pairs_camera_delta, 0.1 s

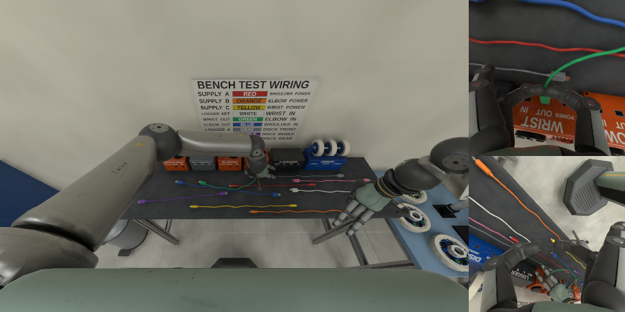R 402 179 563, -17 58 80, -58 59 -55, 19, tips 0 -19 129, 23 100 131, 0 17 131, -23 100 131. L 113 90 792, 13 30 95, -99 5 12, 0, tips 0 5 128, 23 -86 141, 0 -9 130, -23 -88 141. Base. Head 0 51. Camera 706, 0 -63 -78

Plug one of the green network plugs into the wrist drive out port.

R: position x=+0 y=+0 z=+0 rotation rx=+0.0 ry=+0.1 rz=+0.0 grip=+1 thumb thumb_x=+0 thumb_y=+0 thumb_z=-1 index index_x=+0 index_y=+4 index_z=-3 middle middle_x=+0 middle_y=+0 middle_z=+0 ring ring_x=+0 ring_y=+4 ring_z=-3 | L: position x=-1 y=-10 z=+3 rotation rx=-4.0 ry=-1.0 rz=-1.1 thumb thumb_x=+0 thumb_y=-7 thumb_z=-5 index index_x=+0 index_y=+3 index_z=+1 middle middle_x=+0 middle_y=+12 middle_z=-7 ring ring_x=+0 ring_y=+0 ring_z=+0 | head pan=+0.1 tilt=-0.1
